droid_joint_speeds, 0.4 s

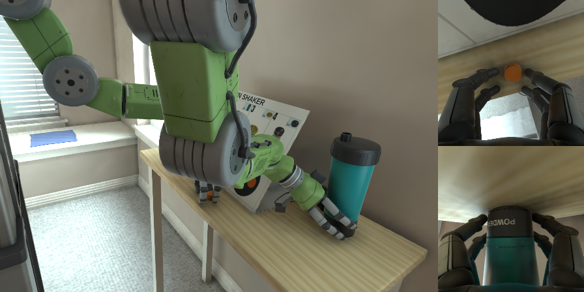R joints -29 11 -8 73 104 76 158, 551 -146 29, 61 -50 -61, 64 77 0, 74, tips 18 -48 147, 18 42 146, -18 42 147, -18 -44 147. L joints -13 -36 48 72 148 102 -130, 347 136 16, 0 0 -100, -36 -93 0, 41, tips 18 29 146, 18 -27 146, -18 -28 146, -18 28 146. Torso joints 840. Base. Camera -41 -446 420, 55 76 -35, 82 -57 5

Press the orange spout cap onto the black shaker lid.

[0.00, 0.00, 0.00, 0.00, 0.00, 0.00, 0.00, 0.43, 0.000, 0.000, 0.000, 0.000, 0.000, 0.000, 0.000, 0.000, 0.000, 0.000, 0.000, 0.000, -0.02, -0.01, 0.00, 0.01, 0.00, -0.01, 0.02, 0.67, 0.000, -0.012, 0.000, 0.000, 0.012, 0.000, 0.000, 0.011, -0.001, 0.000, -0.011, -0.001, 0.000, 0.000, 0.000, 0.000]
